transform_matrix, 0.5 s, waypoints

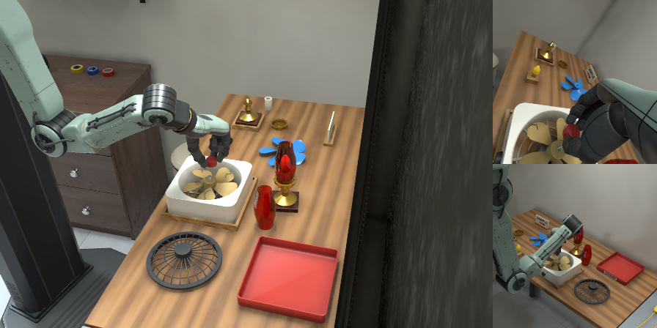R 495 181 129, 1 4 -100, 32 95 5, 21, tips 19 36 148, 31 75 150, 8 76 150, -14 51 68. Base. Camera 1110 -682 897, -41 69 -60, 88 48 -4
matrix: -0.948 0.317 0.014 0.495 0.318 0.947 0.044 0.181 0.000 0.046 -0.999 0.129; gripper: 0.021; thumb: 0.019 0.036 0.148; index: 0.031 0.075 0.150; middle: 0.008 0.076 0.150; ring: -0.014 0.051 0.068
base: 0.000 0.000 0.000

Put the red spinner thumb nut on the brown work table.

matrix: -0.712 0.701 0.037 0.487 0.702 0.711 0.038 0.273 0.001 0.053 -0.999 0.119; gripper: 0.006; thumb: 0.019 0.052 0.143; index: 0.030 0.068 0.148; middle: 0.008 0.068 0.147; ring: -0.014 0.052 0.067
